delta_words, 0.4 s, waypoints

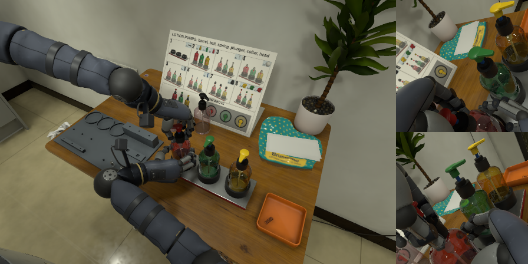R -60 522 423, 31 35 88, 94 0 -33, 53, tips 15 13 125, 24 81 125, 6 81 126, -10 43 56, -22 41 51. L -59 466 426, -1 100 0, -93 -1 -38, 21, tips 16 -29 124, 20 -65 126, 4 -63 125, -13 -56 122, -28 -59 110. Base. Camera 604, -1 72 69, 100 1 0

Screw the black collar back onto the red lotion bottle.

R right 0 close 15t503535491i499483497m499481495r500500500l500500500 L away 2 cw 28 close 15t502470488i500522492m501509496r500500500l500499500 B500500500
